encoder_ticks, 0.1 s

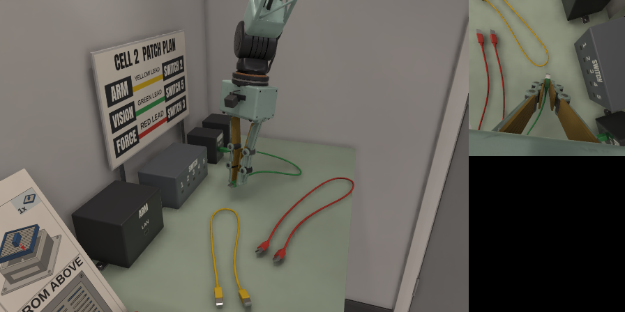R joints 49 50 90 13 45 -123, 617 -600 69, 7 16 -98, 90 -43 -1, 13. Torso joints 140. Base. Camera 367 200 525, 28 -86 -43, -95 -31 0
2609,2615,3071,2194,2564,644,13,140,0,0,2048

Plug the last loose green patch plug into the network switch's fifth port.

2613,2613,3073,2212,2544,726,7,140,0,0,2048
